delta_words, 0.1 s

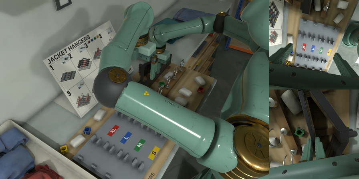R 108 727 903, 0 100 0, -84 0 54, 8. L 11 522 650, 0 100 0, 84 0 -54, 110. Base. Camera 807, 0 69 72, 100 1 0

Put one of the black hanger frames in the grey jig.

R up 4 tipaway 0 close 8 L left 3 away 3 B500500500
